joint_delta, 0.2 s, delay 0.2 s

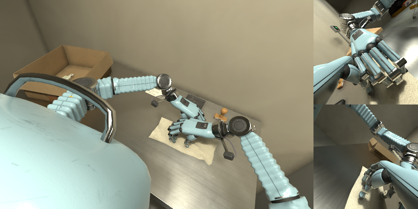R joints 65 53 -45 90 114 -70 -55, 514 -37 930, 0 2 -100, -9 100 2, 38, tips 16 62 127, 25 116 127, 6 117 127, -12 118 123, -28 120 107. L joints 82 43 -65 71 120 -56 -52, 600 -34 932, 0 -1 -100, -9 100 -1, 37, tips 16 -62 127, 25 -116 127, 6 -116 127, -11 -117 123, -28 -119 106. Torso joints 332. Camera 135 -91 1462, 66 33 -68, 51 -85 9

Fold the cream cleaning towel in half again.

R485494497499492510491499t500500500i500500500m500500500r500500500l500500500 L489495504494502501485501t500500500i500500500m500500500r500500500l500500500
